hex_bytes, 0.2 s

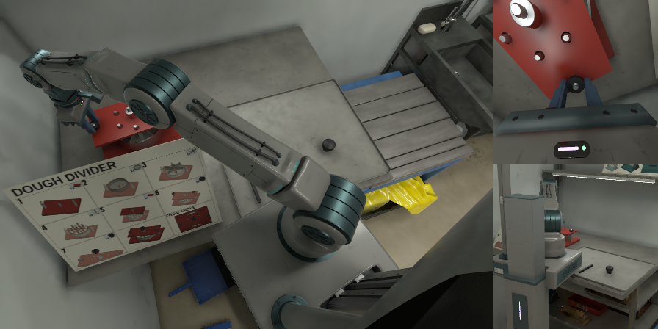R -454 698 466, 0 100 0, -3 0 -100, 30. Base. Camera 809, 2 90 43, 100 -2 0

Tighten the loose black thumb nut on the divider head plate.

8077FD80080280182ED39800800800
